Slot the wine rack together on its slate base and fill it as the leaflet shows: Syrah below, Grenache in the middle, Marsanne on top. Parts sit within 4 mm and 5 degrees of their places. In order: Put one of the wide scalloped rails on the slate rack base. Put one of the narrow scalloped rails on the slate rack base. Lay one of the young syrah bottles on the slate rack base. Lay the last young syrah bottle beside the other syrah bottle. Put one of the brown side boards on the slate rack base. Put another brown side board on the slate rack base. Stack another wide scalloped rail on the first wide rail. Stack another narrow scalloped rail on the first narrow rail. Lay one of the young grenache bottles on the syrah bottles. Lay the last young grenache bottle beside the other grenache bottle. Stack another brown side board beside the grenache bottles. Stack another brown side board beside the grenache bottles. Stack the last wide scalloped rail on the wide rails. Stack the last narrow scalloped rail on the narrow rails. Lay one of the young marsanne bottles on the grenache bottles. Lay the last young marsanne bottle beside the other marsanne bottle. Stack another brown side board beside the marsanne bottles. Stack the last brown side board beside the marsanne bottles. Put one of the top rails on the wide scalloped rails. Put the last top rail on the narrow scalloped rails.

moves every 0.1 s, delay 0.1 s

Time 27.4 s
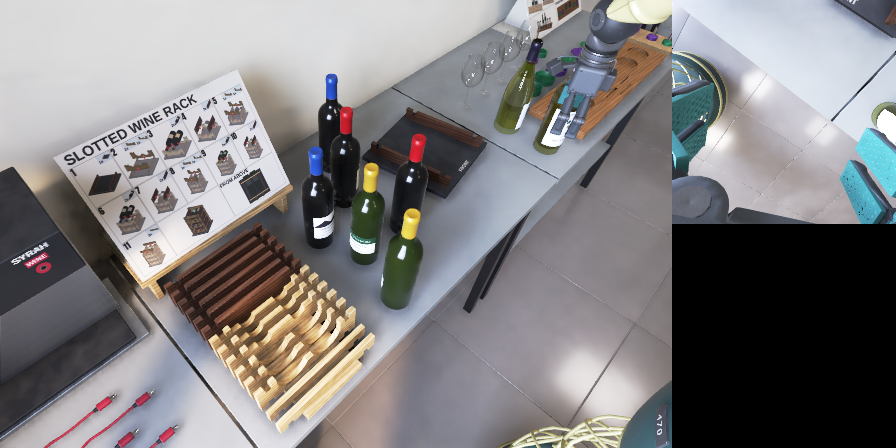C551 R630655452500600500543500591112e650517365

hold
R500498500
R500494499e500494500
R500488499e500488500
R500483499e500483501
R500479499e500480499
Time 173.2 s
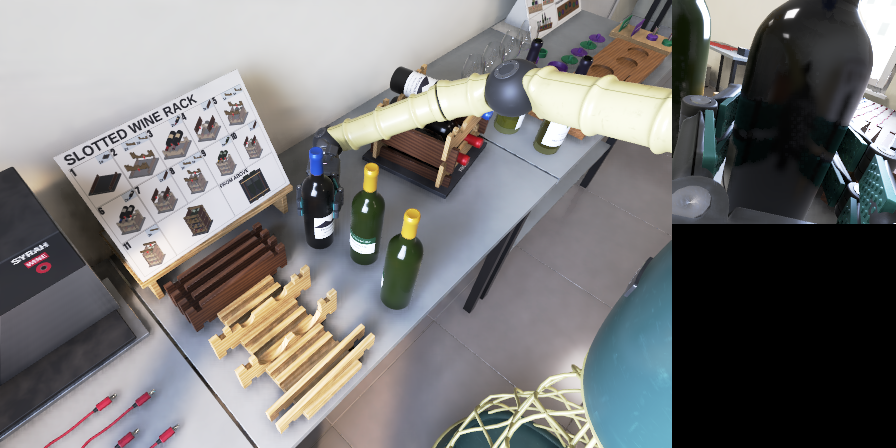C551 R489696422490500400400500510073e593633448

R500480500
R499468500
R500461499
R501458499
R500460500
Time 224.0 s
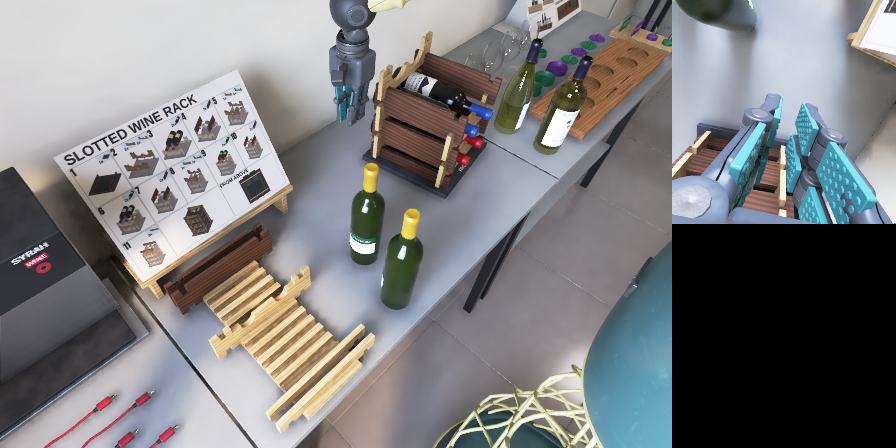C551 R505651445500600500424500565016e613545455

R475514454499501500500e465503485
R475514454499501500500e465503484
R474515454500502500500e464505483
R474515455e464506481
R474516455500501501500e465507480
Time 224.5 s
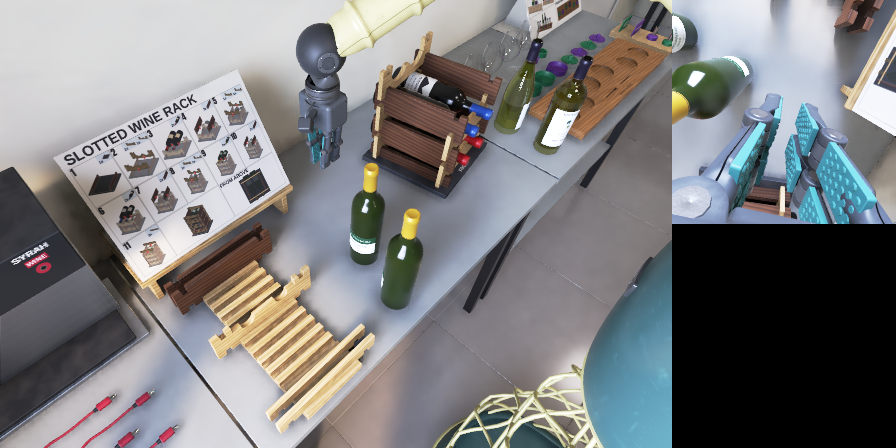C551 R491659419501600500426500568016e592547446

R475517455500501501500e465509479
R475518455500502501500e464510477
R475519455e465511476
R476520456499501500500e465514475
R476522457499502500500e466516474
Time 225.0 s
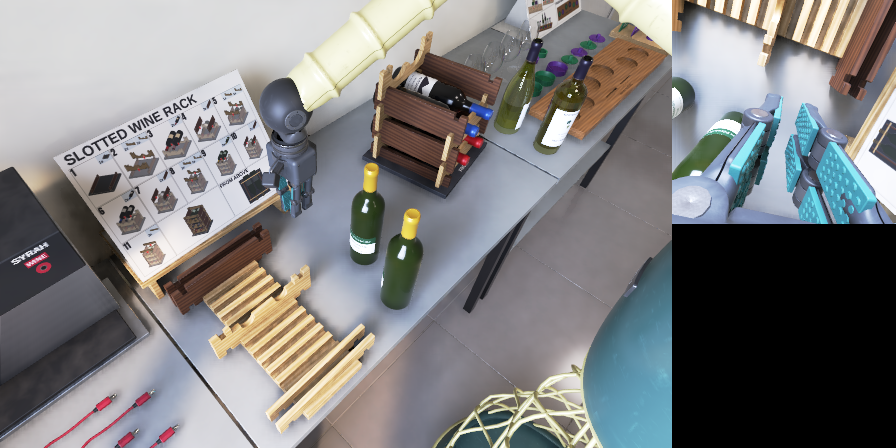C551 R477669394500600500428500569016e572553432

R476524459e467517473
R478526460500501501500e469519473
R479531462e470524473
R481536465500501501500e472528474
R485540472e477529478
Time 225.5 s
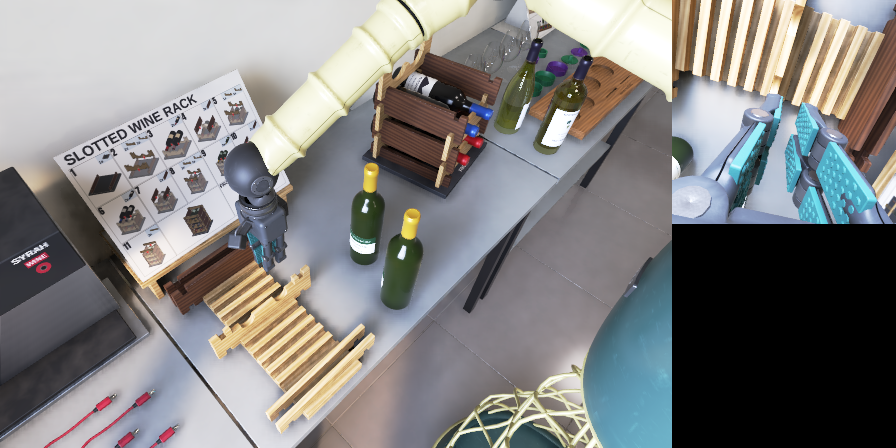C551 R465684372501600500430501571016e555566417

R490541481500501501500e482529483
R495536491e488524489
R499528498e493520495
R500516501
hold
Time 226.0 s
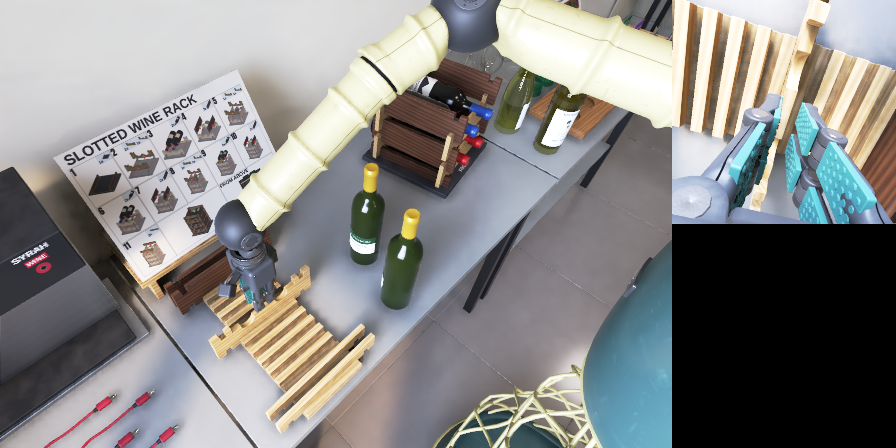C551 R461703365500600500430500572016e549578411

hold
hold
R500505500
R500511500
R500519499
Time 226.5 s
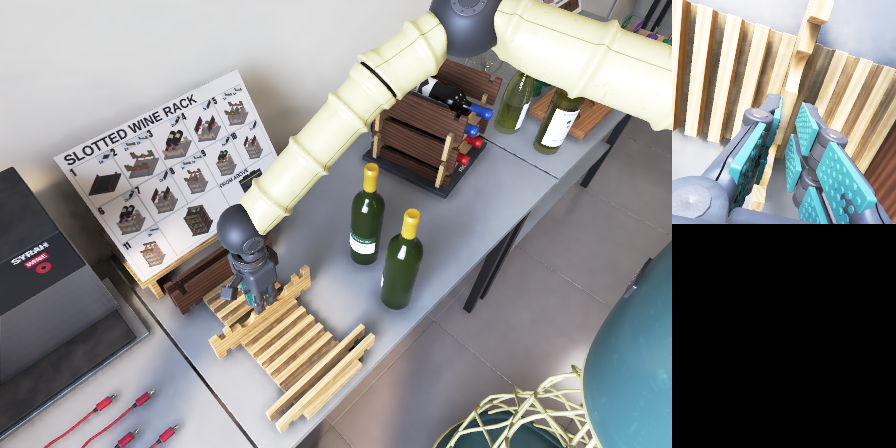C551 R461705365500600500430500572016e548579411

R500522500501500500500
R500519500e497514497
R501512499
R501506500
hold
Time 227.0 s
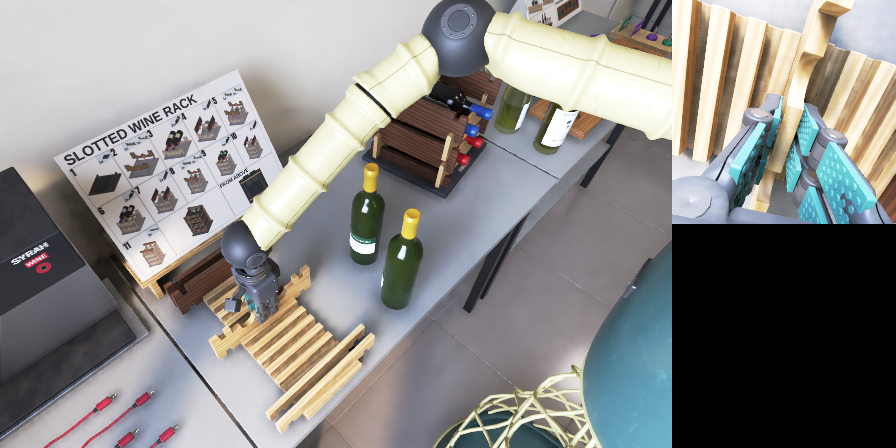C551 R461714365500600500430500572016e547585409

hold
R500499500500500500484
R500500500
hold
hold
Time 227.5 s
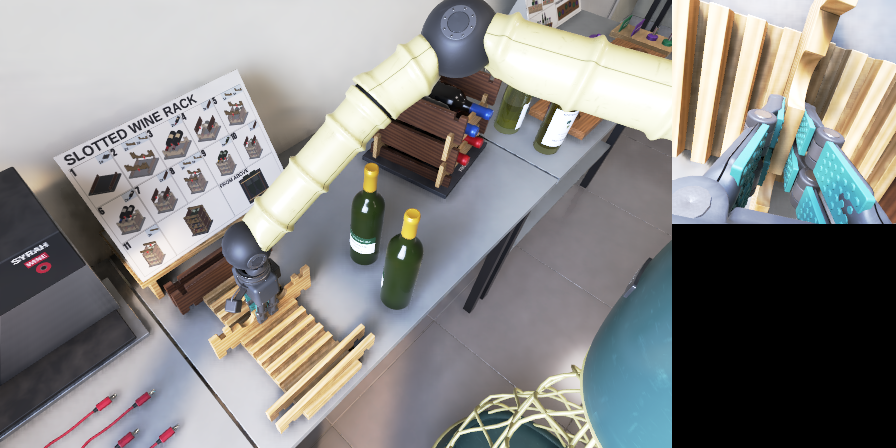C551 R461715365500600500430500572012e547585409

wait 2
R500489500
R500476499
R500464500e506477506
R502459503e509474509
R507456513e514470515
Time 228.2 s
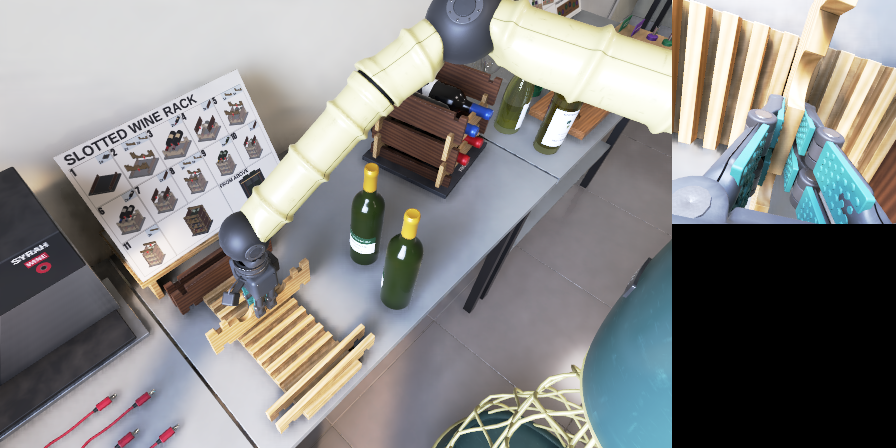C551 R461703365499600501431499572012e549575412

R512457523e520469521
R518462531499499499500e526470526
R522467536e528475528
R524471539500499500500e531478530
R526474540500498500500e533479529
